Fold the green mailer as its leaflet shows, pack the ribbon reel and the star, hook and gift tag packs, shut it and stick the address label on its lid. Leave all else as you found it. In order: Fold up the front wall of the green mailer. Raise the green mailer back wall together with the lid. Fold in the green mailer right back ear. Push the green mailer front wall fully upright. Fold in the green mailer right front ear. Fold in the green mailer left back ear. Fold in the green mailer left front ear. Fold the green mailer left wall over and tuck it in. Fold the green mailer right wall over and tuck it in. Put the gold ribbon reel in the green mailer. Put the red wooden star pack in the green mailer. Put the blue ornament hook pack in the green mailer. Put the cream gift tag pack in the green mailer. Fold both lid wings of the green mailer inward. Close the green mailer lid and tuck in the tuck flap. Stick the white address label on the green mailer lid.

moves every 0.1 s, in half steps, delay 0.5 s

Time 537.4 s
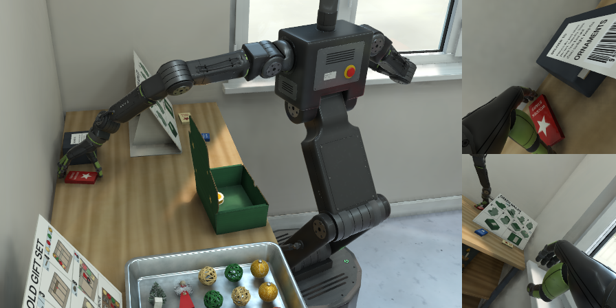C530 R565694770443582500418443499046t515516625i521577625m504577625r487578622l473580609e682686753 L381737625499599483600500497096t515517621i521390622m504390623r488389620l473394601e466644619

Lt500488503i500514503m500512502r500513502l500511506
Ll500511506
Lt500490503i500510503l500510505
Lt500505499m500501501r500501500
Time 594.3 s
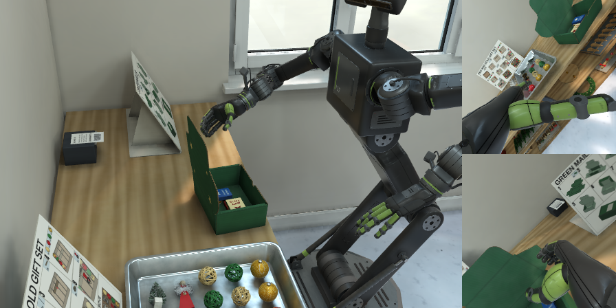C530 R494688623473533409411527536063t515508624i521586626m504585625r487586622l473588609e545688728 L610694499501598482600500501096t617507553i526359599m504356611r482355598l466389597e686611546

Rt516477489i502518495m501519496r498518495l495508496 Lt502497492l499497498
Rt516481487i502518493m501519495r498518494l496505497 Lt501499496l499497498
Rt516488490i502517493m500519494r498517493l497506496 Lt501499496
Rt511494493i502517491m500516494r498517491l498506495 Lt500499494l499498498
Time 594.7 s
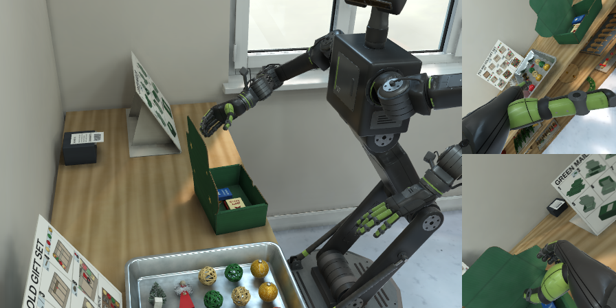C530 R494688623473533409411527536068t518505625i521587626m504588626r487588622l473590609e545688728 L610694499501598482600500501096t618506547i526359599m504356611r482355598l465387595e686611546

Rt511497494i502516490m500512495r498516490l497507494 Ll499497498
Rt515496490i501513490m500509496r499512492l497509493 Lt500501495
Rt516500492i501512490m500507497r499508494l496510491 Lt500500497l499498498
Rt514502493i501510490m500506498r500506496l497509491 Ll499497497
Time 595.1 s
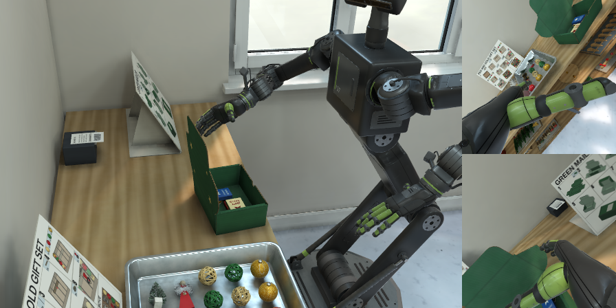C530 R494688623473533409411527536096t544471613i523613620m505618621r485617616l468605602e545688728 L610694499501598482600500501096t622500538i526359599m504356611r482355598l464383592e686611546

Rt514502493m500505498 Lt500501500l499498497
Rt514503491m500505497r500504497l499504495 Lt500501500l499498497
Rt513501491m500505497r499504497 Lt500501501l499498497
Rt513499487r499504497 L497498504l500498498
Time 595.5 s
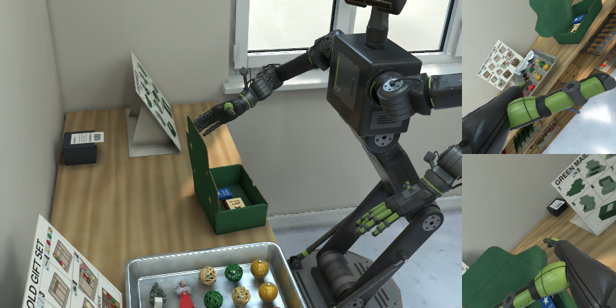C530 R494688623473533409411527536096t561469605i526633608m505634615r483635605l465615594e545688728 L610694499501598482600500501096t622499532i526359599m504356611r482355598l463382590e686611546

Rt511500488r499503497 L491498504501500497500
Rt512499484 L485498505503500496500l500498497e489494488
Rt512502485r500501499 L479498508504502494500l499498497
Rt510504488 L474498511504502494500e480494479
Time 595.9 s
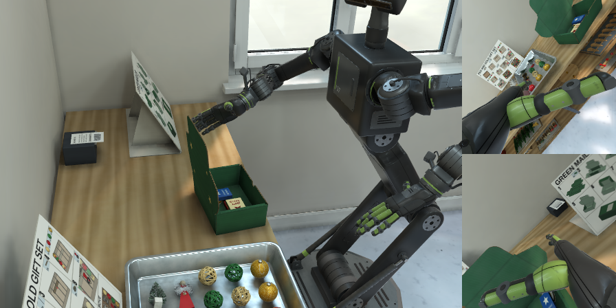C530 R494688623473533409411527536096t580475597i526641599m505641612r483641601l462623586e545688728 L610694499501598482600500501096t622499531i526359599m504356611r482355598l462380589e686611546

Rt509505489 L469498514505500493500e478494475
Rt509506487 L463500516505500493500l500498497e471492470
Rt508505488 L458502519504500491500e464490464
Rt507505488 L452506524506498490500e461494462
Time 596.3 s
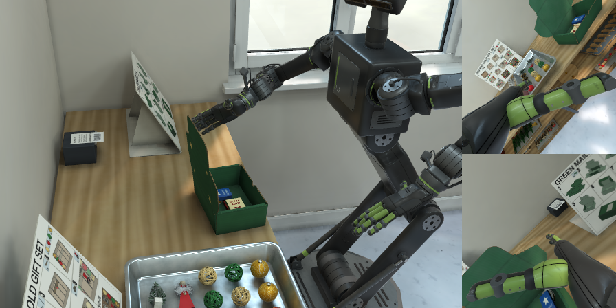C530 R494688623473533409411527536096t596477582i526641599m504644611r482644597l462623585e545688728 L607694500502599484600498501096t622499532i526359599m504356611r482355598l462379588e684610545

Rt506505488 L447508529507498492500
Rt507507486 L445510532507498492500e452500459
Rt506507487 L441512539508496494500
Rt505506486 L438516545509494496500e448510455
